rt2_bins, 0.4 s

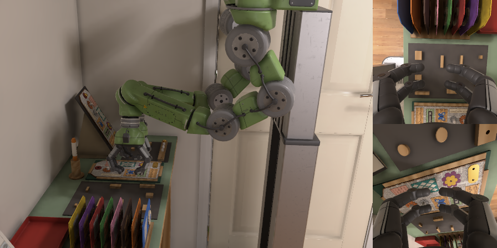R 456 -58 35, 8 25 -96, -96 28 -1, 14, tips 18 -15 130, 18 15 131, -18 15 131, -18 -15 131. L 425 186 104, 0 31 -95, 100 0 0, 37, tips 18 27 130, 18 -26 131, -18 -26 131, -18 26 131. Base. Camera 214 1317 727, 3 -93 -37, -100 -4 2

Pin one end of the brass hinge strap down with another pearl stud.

0 83 74 128 128 129 159 225 128 128 128 128 128 128 128 128 128 128 128 128 128 128 128 128 128 128 180 128 128 128 128 128 128 128 128 128 128 128 128 128 128 128
